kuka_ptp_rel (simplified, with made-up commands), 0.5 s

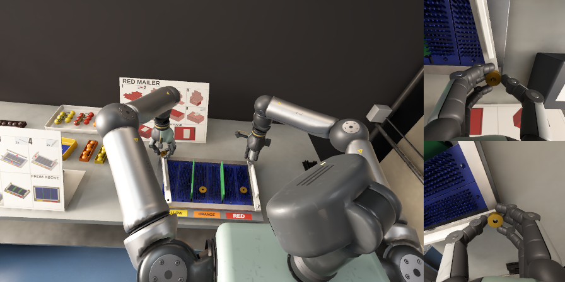R joints 107 6 -115 65 -78 26 163, 625 -64 47, -3 -1 -100, 96 -28 -2, 26, tips 0 -20 145, 23 10 145, 0 23 147, -23 11 145. L joints 116 30 -135 71 -69 32 34, 632 331 47, -4 0 -100, 5 100 0, 26, tips 0 20 144, 23 -8 144, 0 -24 148, -23 -9 144. Torso joints 670. Base. Camera -83 214 806, 73 -9 -68, -2 -99 11

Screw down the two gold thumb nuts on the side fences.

R: PTP_REL {A1 4.05, A2 -1.09, A3 -7.18, A4 2.67, A5 6.72, A6 5.80, A7 -33.19}
R: GRIP(37.4)
R: SET_thumb({thumb_x 0.0, thumb_y -8.4, thumb_z -0.6})
R: SET_index({index_x 0.0, index_y 11.9, index_z 1.0})
R: SET_middle({middle_x 0.0, middle_y 4.0, middle_z -0.9})
R: SET_ring({ring_x 0.0, ring_y 11.8, ring_z 1.0})
L: PTP_REL {A1 -3.24, A2 1.83, A3 8.28, A4 -2.16, A5 -6.89, A6 -4.64, A7 33.52}
L: GRIP(37.3)
L: SET_thumb({thumb_x 0.0, thumb_y 8.2, thumb_z 0.2})
L: SET_index({index_x 0.0, index_y -13.1, index_z 2.0})
L: SET_middle({middle_x 0.0, middle_y -3.4, middle_z -0.1})
L: SET_ring({ring_x 0.0, ring_y -11.7, ring_z 2.0})
